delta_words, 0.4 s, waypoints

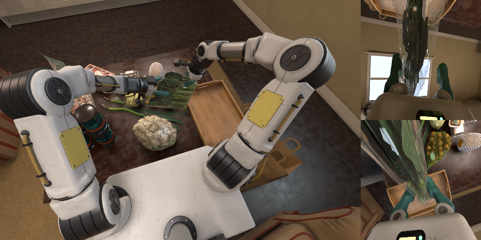R 26 564 514, -38 92 10, -25 -21 95, 12. L -82 564 485, 75 52 41, -40 -14 91, 72. Camera 940, 0 88 48, 100 0 0

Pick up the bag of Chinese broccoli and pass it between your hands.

R right 24 up 11 away 33 tipaway 5 cw 1 tipright 2 close 1 L left 41 up 16 near 7 tipaway 4 cw 1 tipleft 4
